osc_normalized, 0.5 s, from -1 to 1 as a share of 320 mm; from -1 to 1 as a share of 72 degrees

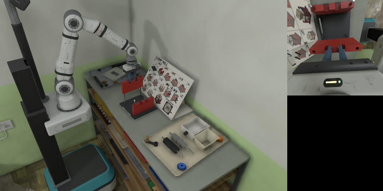R 472 -131 196, 0 0 -100, -100 -1 0, 22. Base. Camera -183 -1237 1018, 45 66 -60, 83 -56 0

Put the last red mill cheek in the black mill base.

[-0.002, -0.003, -0.193, 0.000, 0.000, 0.000, 1.00, 0.000, 0.000, 0.000]
